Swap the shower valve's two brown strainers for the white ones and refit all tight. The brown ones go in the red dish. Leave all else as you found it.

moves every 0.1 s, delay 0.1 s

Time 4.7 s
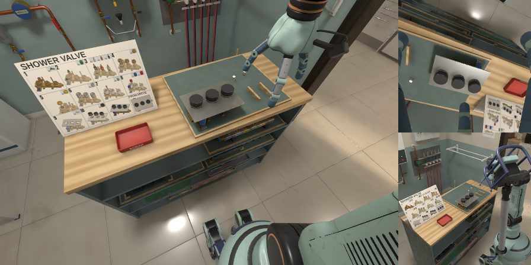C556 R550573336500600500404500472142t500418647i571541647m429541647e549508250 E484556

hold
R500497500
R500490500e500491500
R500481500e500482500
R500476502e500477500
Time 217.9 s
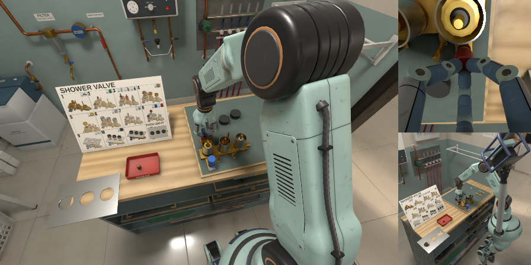C552 R508647362500600500401500514008t500487646i512505646m491505646e532529300 E483552

R499506499499442501500m499505502
R499506499500442501500t500497502i503503502m498505502
R499506500500443500500
R499506500499443500500i503504502m497505502
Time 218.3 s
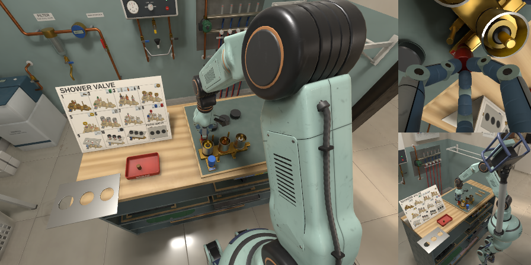C552 R508647362500600500417500444008t500487646i512505646m492506646e532529300 E483552

R498507500499443500500i502504502m496505502
R498507500499444501500t500497502
R498507499499442501500i502504502m495504502
R498507499499455501500i501504502
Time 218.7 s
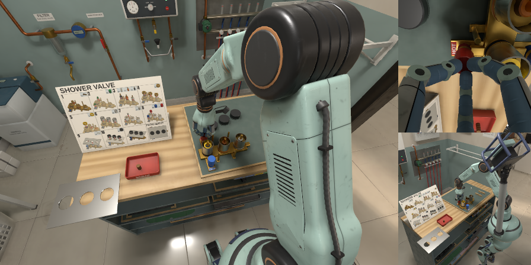C552 R508647362500600500486500401008t500488646i512505646m492507646e532529300 E483552

R498507499499477500500i501504502m495503502
Ri501505502m495502502
Rm495502502
Ri500505502m494501502
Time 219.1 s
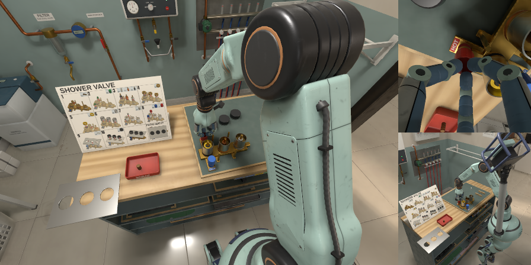C552 R508647362501600500516500401009t500488646i512506647m491508646e532529300 E483552

R498503499
R498496499
R498493499500512501500t500496502m496501502
R500494500500534500500t500501500i500499500m501499500
R501498500500549500500t500502499i499497499m503498499
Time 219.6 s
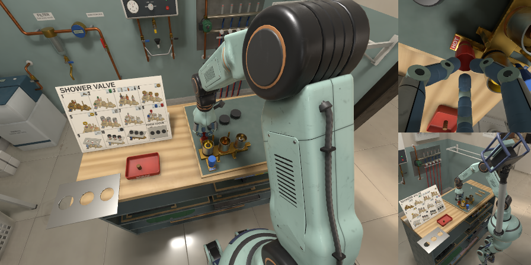C552 R507645361500600500509500400016t500485648i512510648m485509648e533528299 E483552

R500500500500554500500t500503498i499496498m504498498
R499500500500555499500
R500500500500555499500
R500500500500555500500
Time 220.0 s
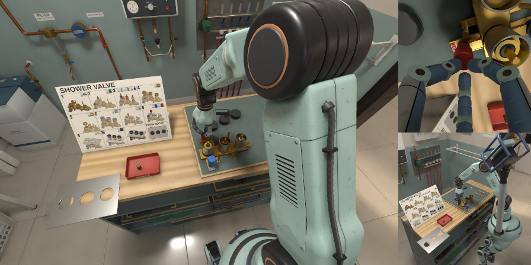C552 R507644361500600499436500423010t500487647i511506647m489507647e533528299 E483552

R500500500500556500500
R500500500500556499500
R500500500500555499500
R500501500500555500500
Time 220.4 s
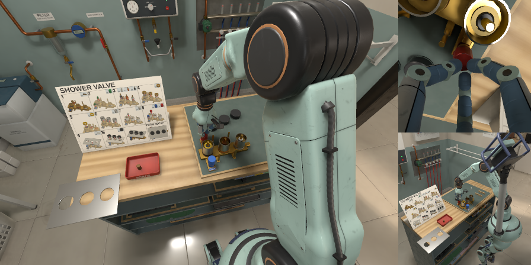C552 R507644361500600499400500496009t500487646i511506646m489507647e533528299 E483552

R500501500500555500500
R500500500500555499500
R500500500500555499500
R500500500500556500500
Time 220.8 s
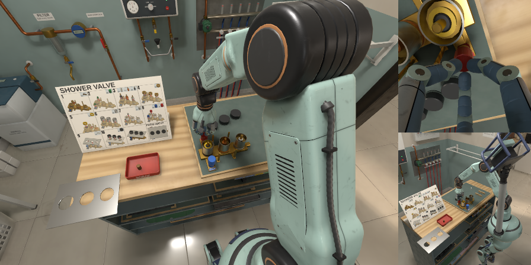C552 R507644361500600499429501571009t500487646i511506646m489507647e533528299 E483552

R500500500500556500500
R500500500500556499500
R500500500500556499500
R500500500501555499500
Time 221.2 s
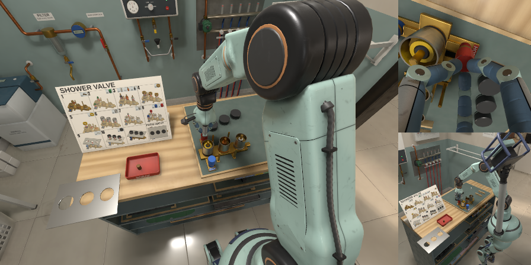C552 R507644361500600499506501600009t500487646i511506646m489507647e533528299 E483552

R500500500501556500500
R500500500500555500500
R501500500500556500500
R500501500500556499500
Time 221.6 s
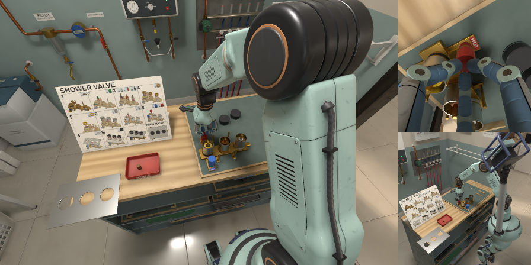C552 R507644361500600499577500564009t500487646i511506646m489507647e533528299 E483552

R500500500500556499500
R500500500501556499500
R500500500501556499500
R500500500500556500500
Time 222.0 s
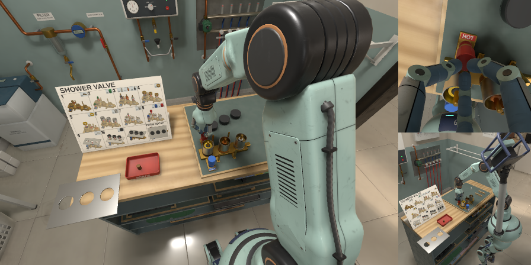C552 R508644361500600499599500486009t500487646i511506646m489507647e533528299 E483552

R500500500500556500500
R500504500500542499500
R500512499500520500500
R500513500500493500500
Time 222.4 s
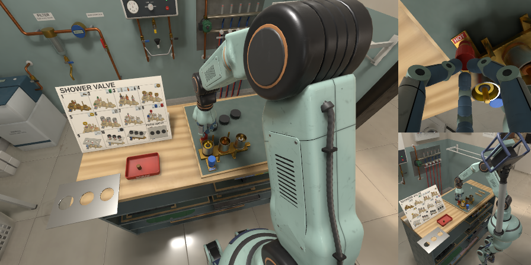C552 R508645361500600499562499421009t500487646i511506646m489507647e533529299 E483552

R500507500500466500500
R500507499500450500500t500499501
R500506500499443500500t500501500i498498499m502498499
R500506500499443500500t500504498i494496497m506496497
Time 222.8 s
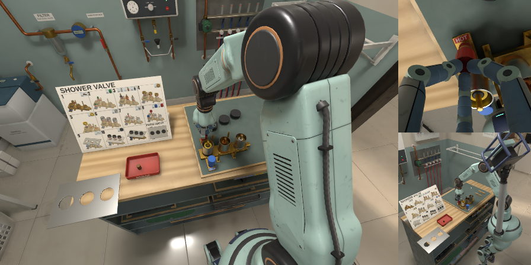C552 R507647362500600500586500449008t500488646i510507646m489507646e532529300 E483552

R500506500499442500500t500507497i491494495m510494495
R500506499500443500500t500505498
R501504499500443500500m506497497
R501504499499443500500t500501500i496497498m505498498
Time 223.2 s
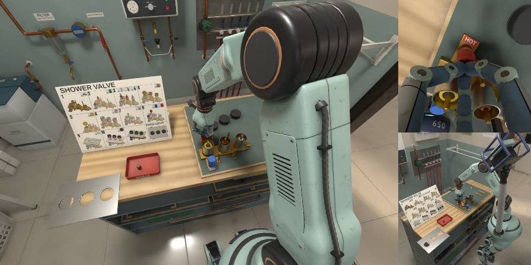C552 R507647362500600500595500530000t500493644i506504644m493503644e532529300 E483552

R501504499499443500500i497498499m504499499
R501504499499443500500t500500501i498498499m503499499
R500504499499442500500t500499501i499499500m502500500
R500504500499442500500i500499500m501500500
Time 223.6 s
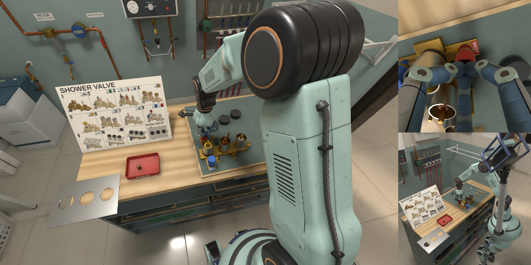C552 R507647361500600500543500590000t500493644i506504644m493503644e532529300 E483552

R500504500500442501500t500498501i501500500m500501500
R500505500500443501500t500498502i502500501m500501501
R501505500500443500500t500497501m499502501
R501505500499443500500
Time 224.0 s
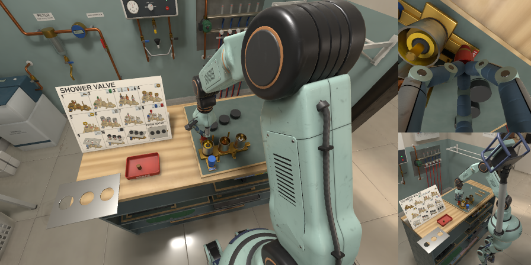C552 R507647361500600500461500592000t500492644i507505644m492503644e532529300 E483552

R500505501499443500500i502500501
R500505501500444500500t500499502i501500501m500501501
R500504500500443500500t500502500i498498499m504500499
R500505501500443500500t500503499i495497498m506498498
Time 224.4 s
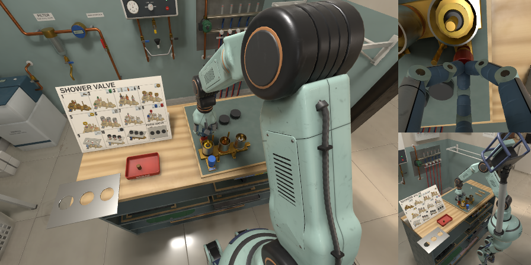C552 R507647361500600500406500533001t500491644i507504644m492503644e532529300 E483552

R499505501500443501500t500502499i497498498m504499498
R499504500499443501500t500500501i499499500m502500500
R500504500499443500500t500499501i501500500m500501500
R500504500500443500500t500498502i501500501m500502501
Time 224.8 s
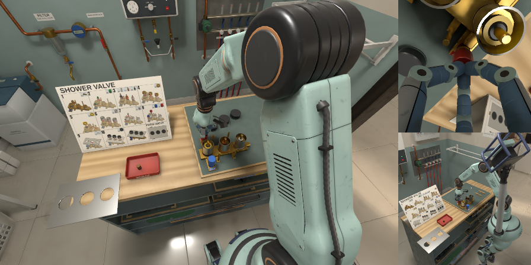C552 R507647361500600499417500444000t500492644i506504644m493503644e532529300 E483552

R499504500500443501500i502500501m499502501
R499504500500444501500t500497502i502500501
R499505501500444500500m499501501
R499505501500454500500i502500501
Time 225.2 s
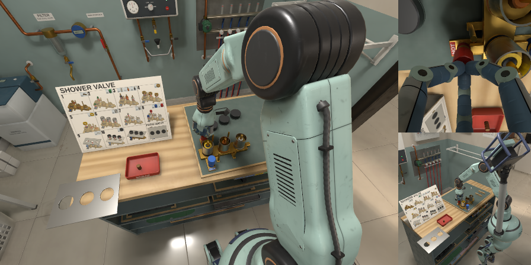C552 R507647361500600500475500403001t500492645i507505645m492504645e532529300 E483552

R499505500499476500500
Rt500496501m498501501
hold
hold
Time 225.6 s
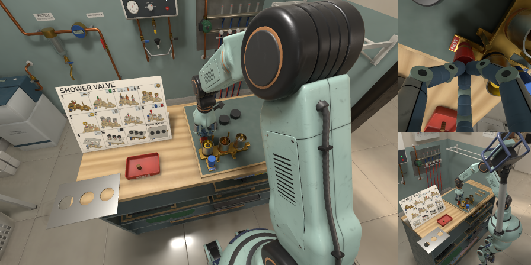C552 R507647361500600499516499401001t500492645i507506645m492504645e532529300 E483552

R500497501t500498502m499501501
R500491501500503500500t500500501i498498499m502500499
R500492500500523500500t500498501i503501501m498502501
R500496500500544500500
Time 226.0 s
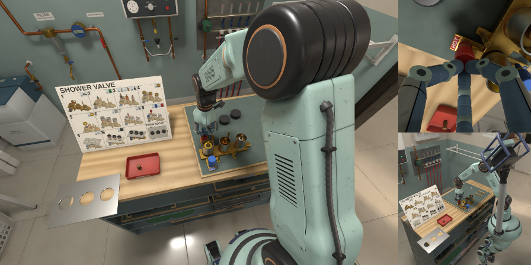C552 R508645361500600499509499400003t500490646i508505645m492504645e533528299 E483552

R500499500500553500500m497502502
R500500500500556499500
R500500500500555499500
R499500500500555499500
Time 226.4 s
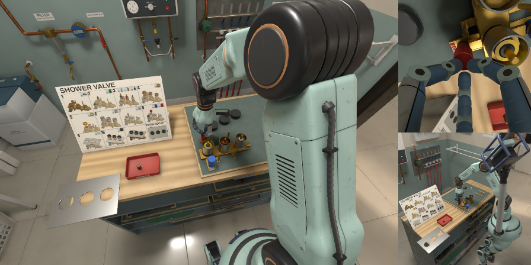C552 R508644361500600499436500423009t500488646i511506646m489506647e533528299 E483552

R500500500501556500500
R500500500501555500500
R500500500500555499500
R500500500499557499500
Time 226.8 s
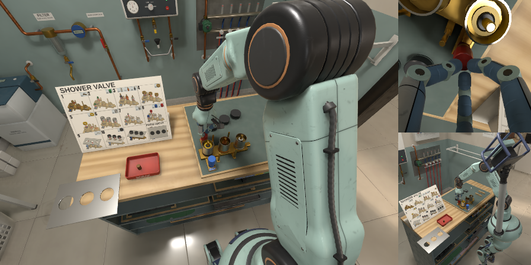C552 R507644361500600500400500495009t500488646i511506646m489506647e533528298 E483552

R500501500500556500500
R500501500501555500500
R500500500500556500500
R500500500500555500500
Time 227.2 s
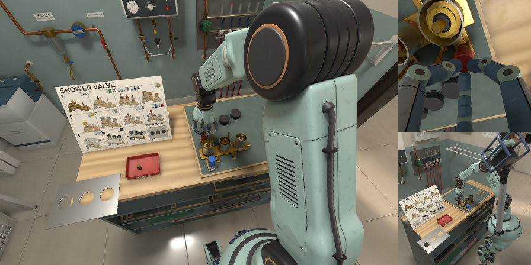C552 R507644361500600500430500571009t500488646i511506646m489506647e533528298 E483552

R500500500500555499500
R500500500500555499500
R500500500500556500500
R500500500500556500500
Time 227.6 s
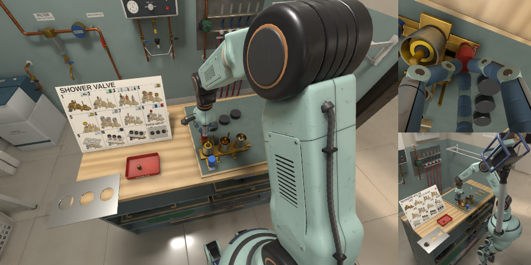C552 R507644361501600499505501600009t500488646i511506646m489506647e533528299 E483552

R500500500500555500500
R500500500501555499500
R500500500501557499500
R500500500500556500500
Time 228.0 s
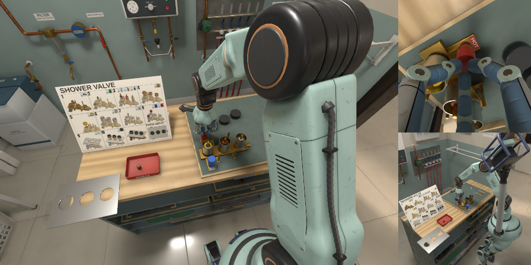C552 R507644361500600500577500564009t500488646i511506646m489506647e533528299 E483552

R500500500500555500500
R500500500500555499500
R500500500500556499500
R500500500500556500500
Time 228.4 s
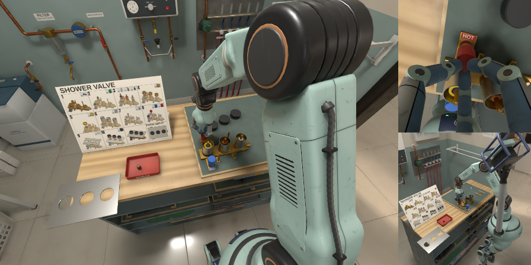C552 R507644361500600499599500486009t500488646i511506646m489506647e533528299 E483552

R500500500501556500500
R500501500500553499500
R500508500500532499500
R500514500500509500500
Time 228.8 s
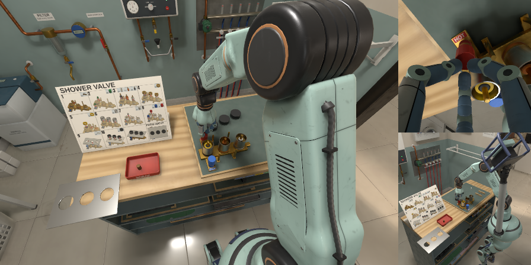C552 R507645361500600499561499421009t500488646i511506646m489506647e533528299 E483552

R500510500500480500500
R501506499500458500500t500499501
R500506499500449500500
R500506500499447500500
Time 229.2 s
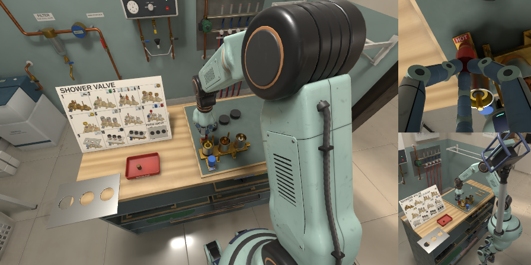C552 R507647362500600500585500447008t500488646i510507646m489506646e532529300 E483552

R500506500499445500500i501499501
R500506500499446500500t500498501
R500506500500446500500
R500506500500446501500
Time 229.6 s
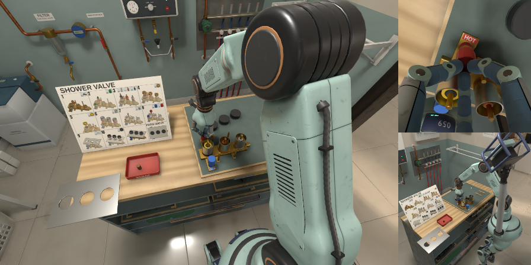C552 R507647362500600500597500523008t500489646i510507646m489506646e532529300 E483552

R499506500499446501500t500497502i502499502m500501501
R499506500499446500500
R499506500499446500500
R499507500499446500500i504498501m501502501
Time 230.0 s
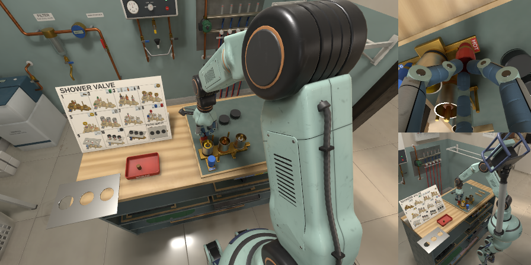C552 R508646362500600500552500586007t500489646i509507646m488505646e532529300 E483552

R499507500499447501500t500496501m501503501
R498507500499446501500
R498507500500446500500i504499501
R498507499500446500500t500497502i504500502m502505502
